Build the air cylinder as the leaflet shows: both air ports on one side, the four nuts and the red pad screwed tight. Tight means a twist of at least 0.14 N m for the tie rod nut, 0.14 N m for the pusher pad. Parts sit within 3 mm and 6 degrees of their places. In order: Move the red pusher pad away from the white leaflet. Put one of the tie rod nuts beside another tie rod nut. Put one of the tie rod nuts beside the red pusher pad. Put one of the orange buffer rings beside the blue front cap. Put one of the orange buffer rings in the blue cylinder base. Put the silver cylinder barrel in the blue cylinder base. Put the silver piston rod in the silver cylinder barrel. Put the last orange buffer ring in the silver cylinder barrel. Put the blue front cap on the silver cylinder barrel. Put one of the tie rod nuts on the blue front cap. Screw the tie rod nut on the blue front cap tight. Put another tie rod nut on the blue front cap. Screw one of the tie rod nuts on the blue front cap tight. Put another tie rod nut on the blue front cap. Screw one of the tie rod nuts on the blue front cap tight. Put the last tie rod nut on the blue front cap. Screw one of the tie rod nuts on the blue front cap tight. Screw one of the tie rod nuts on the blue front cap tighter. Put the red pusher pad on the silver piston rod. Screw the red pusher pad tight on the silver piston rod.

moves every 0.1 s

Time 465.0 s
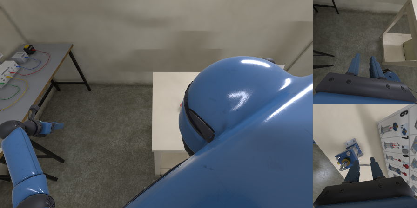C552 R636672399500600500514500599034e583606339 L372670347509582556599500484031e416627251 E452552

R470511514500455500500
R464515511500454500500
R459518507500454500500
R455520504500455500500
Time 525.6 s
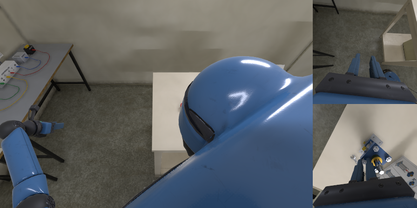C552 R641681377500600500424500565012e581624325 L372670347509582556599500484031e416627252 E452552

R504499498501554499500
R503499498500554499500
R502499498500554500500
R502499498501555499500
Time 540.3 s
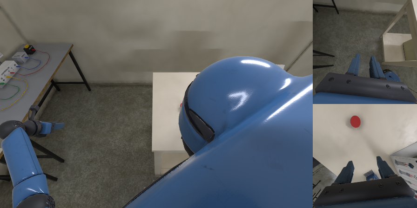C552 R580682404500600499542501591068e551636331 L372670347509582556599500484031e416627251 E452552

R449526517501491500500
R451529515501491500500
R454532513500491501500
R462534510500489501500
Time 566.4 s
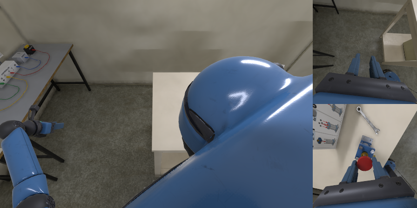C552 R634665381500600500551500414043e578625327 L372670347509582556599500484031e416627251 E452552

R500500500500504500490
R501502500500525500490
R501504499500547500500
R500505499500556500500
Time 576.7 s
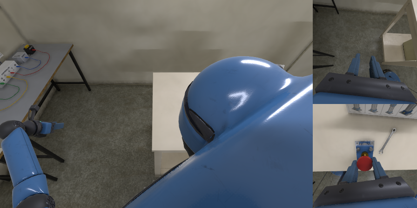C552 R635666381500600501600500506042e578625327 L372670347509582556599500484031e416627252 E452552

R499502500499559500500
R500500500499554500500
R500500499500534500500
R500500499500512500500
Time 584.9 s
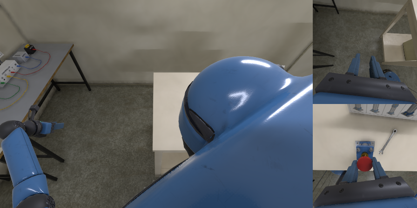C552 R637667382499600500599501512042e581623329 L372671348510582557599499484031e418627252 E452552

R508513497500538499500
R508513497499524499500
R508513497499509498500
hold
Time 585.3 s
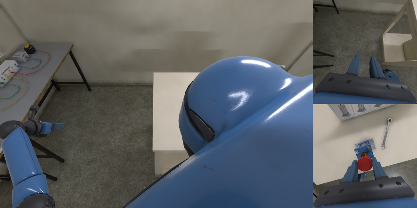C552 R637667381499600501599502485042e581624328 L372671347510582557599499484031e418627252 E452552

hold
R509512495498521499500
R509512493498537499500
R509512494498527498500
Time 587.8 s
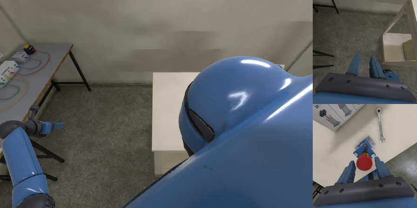C552 R634665380500600500587500451057e578625327 L372670347509582556599500484031e415627251 E452552

R508457507504500495500
R513450512507500492500
R516445514510500490500
R515447513510500490500
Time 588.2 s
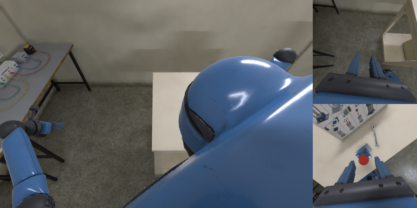C552 R638646384509599508587496451057e581620329 L372670347509582556599500484031e416627251 E452552

R512452510509500491500
R509460508508500492500
R506471505506500494500
R503481503504500496500
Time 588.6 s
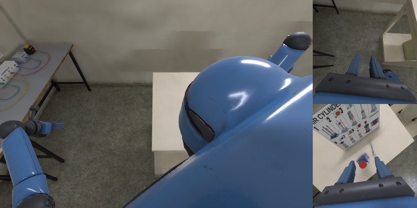C552 R643626389522595522586491450057e583617331 L372670347509582556599500484031e416627251 E452552

R502489502
hold
hold
hold
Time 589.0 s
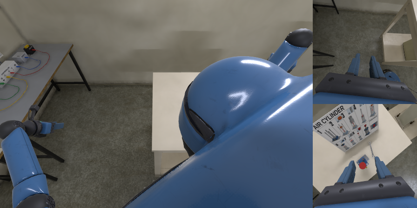C552 R644623389524594524586490450057e583616332 L372670347509582556599500484031e416627251 E452552

hold
hold
hold
hold
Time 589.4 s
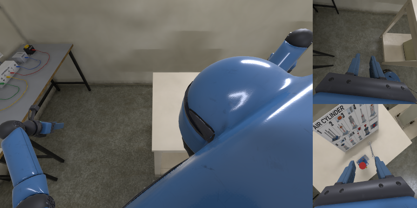C552 R644623389524594524586490450057e583616332 L372670347509582556599500484031e416627251 E452552

hold
hold
hold
hold
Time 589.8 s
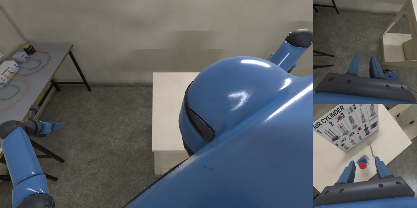C552 R644623389524594524586490450057e583616332 L372670347509582556599500484031e416627251 E452552

done
